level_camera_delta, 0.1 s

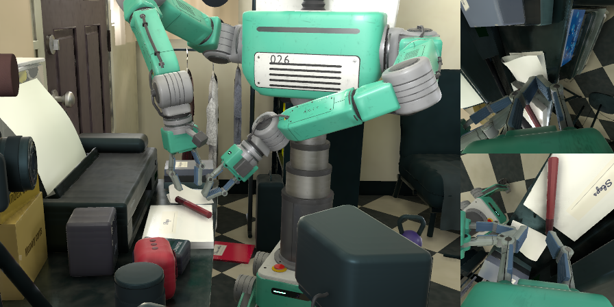R -93 383 1161, 14 99 5, -90 14 -42, 35. L -51 432 1221, -71 68 -17, 66 73 18, 0. Base. Camera 448, 0 26 97, 100 -1 0

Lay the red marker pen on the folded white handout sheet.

R514492455493476514500 L501505500500500499500 B500500500
